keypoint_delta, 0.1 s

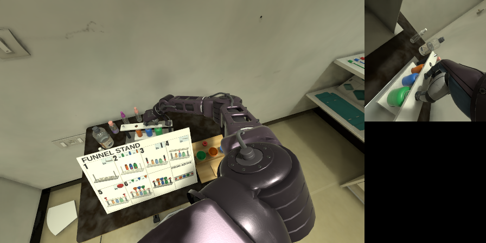R -164 622 459, -4 98 22, -99 -2 -12, 22, tips 13 16 105, 13 62 105, 5 38 53, -8 36 47, -19 35 43. Base. Head -42 52. Camera 743, 0 79 61, 100 0 0

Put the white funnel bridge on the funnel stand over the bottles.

R500500500504500501495499499t500498500i500502500m500500500r500500500l500500500 B500500500 E500500
